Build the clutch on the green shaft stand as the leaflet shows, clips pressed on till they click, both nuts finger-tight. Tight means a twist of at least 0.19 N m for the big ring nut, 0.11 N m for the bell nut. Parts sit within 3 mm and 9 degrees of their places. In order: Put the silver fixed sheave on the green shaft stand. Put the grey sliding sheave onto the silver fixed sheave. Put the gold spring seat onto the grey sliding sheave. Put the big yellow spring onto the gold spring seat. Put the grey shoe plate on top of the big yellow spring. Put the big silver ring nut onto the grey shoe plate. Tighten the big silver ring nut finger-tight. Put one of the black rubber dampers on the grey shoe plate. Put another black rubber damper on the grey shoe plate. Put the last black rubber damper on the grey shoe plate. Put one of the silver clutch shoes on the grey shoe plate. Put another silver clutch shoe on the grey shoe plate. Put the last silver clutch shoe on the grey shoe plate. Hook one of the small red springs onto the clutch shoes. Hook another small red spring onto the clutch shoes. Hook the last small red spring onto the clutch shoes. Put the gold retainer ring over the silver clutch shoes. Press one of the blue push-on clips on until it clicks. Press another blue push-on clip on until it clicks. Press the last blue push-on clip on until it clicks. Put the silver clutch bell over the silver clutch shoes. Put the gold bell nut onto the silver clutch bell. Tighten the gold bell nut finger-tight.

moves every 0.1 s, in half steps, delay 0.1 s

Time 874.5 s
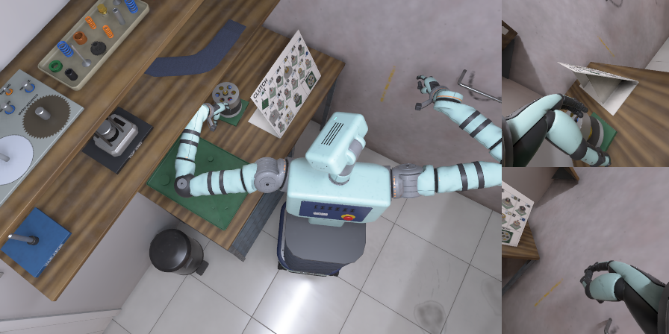C569 R647796436501597526503474597000t528565580i524592602m504534554e687760340 L447828428500600501441501420070t513502605i520419606m505419606e423797338

L499494460
hold
L502498499
hold
L501498497500498500500
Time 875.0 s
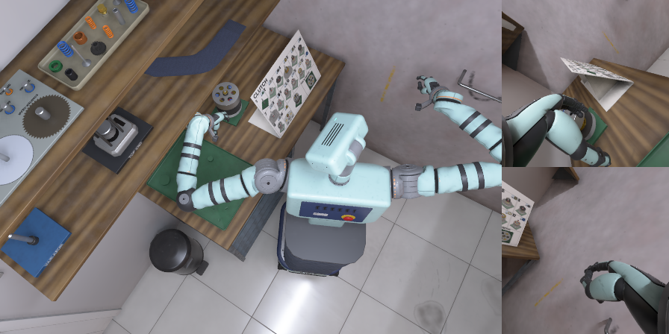C569 R647796436501597526503474597000t528565580i524592602m504534554e687760340 L447827422500600500446500416070t513502605i520419606m505419606e424798332

hold
hold
hold
hold
hold
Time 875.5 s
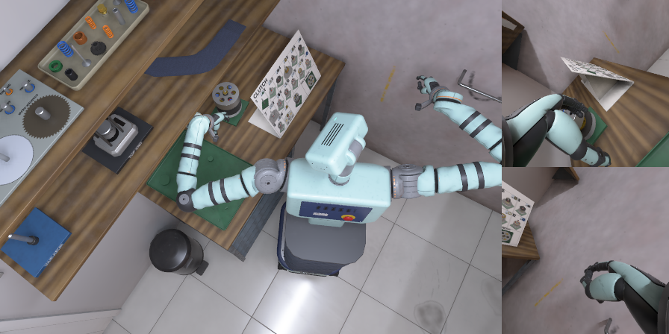C569 R647796436501597526503474597000t528565580i524592602m504534554e687760340 L446827421500600500447500415070t513502605i520419606m505419606e424798332

hold
hold
hold
hold
hold
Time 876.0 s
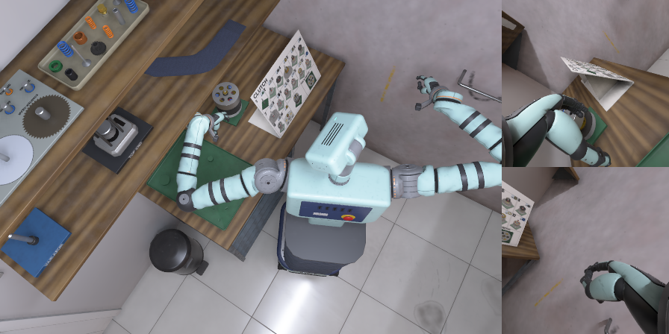C569 R647796436501597526503474597000t528565580i524592602m504534554e687760340 L446827421500600500447500415070t513502605i520419606m505419606e424798332

done
